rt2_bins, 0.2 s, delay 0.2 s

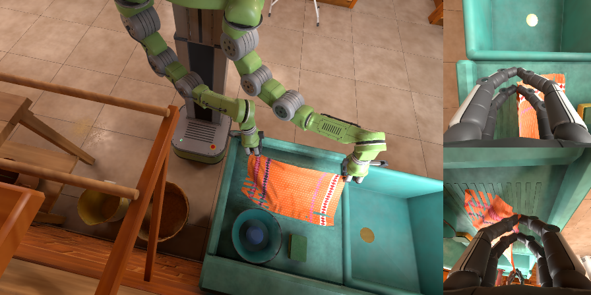R 409 367 112, 13 38 -91, -99 3 -13, 0, tips 19 -2 147, 18 8 148, -18 5 147, -18 -5 147. L 435 766 128, 11 32 -94, 99 -2 11, 0, tips 18 5 147, 18 -6 148, -18 -7 148, -18 7 148. Camera 790 251 938, -40 -4 -91, -21 98 6

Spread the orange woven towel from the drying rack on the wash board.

0 121 126 109 124 135 129 255 128 128 128 128 128 128 128 128 128 128 128 128 116 128 105 122 133 129 255 128 128 128 128 128 128 128 128 128 128 128 128
